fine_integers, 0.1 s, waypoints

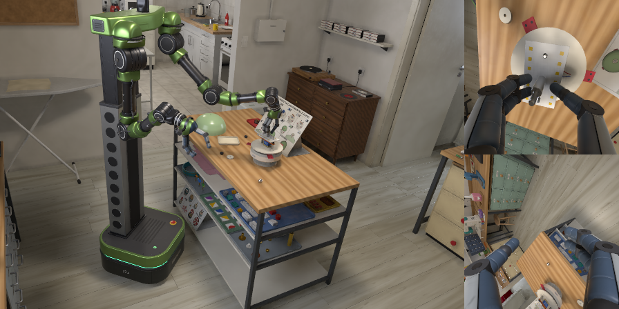R 505 -361 325, 62 -12 -78, -78 -1 -62, 72, tips 0 -45 145, 12 44 147, -12 44 147. L 706 266 198, -11 -13 -99, 55 82 -17, 26, tips 0 22 145, 12 -23 146, -12 -21 146. Base. Camera 1009 -1755 1093, -22 86 -47, 95 29 9
50464,-36148,32508,-18368,19037,-7673,7216,0,-4502,14508,1151,4409,14658,-1152,4439,14678,70604,26638,19825,-8928,-29311,2380,2645,0,2159,14463,1151,-2325,14629,-1152,-2068,14558,0,0,0

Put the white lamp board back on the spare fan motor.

50457,-36124,32517,-18408,19003,-7629,7271,0,-4502,14522,1152,4421,14655,-1151,4475,14678,70612,26649,19809,-9164,-29249,2368,3666,0,2639,14562,1152,-2693,14613,-1151,-2710,14659,-20,-1,5
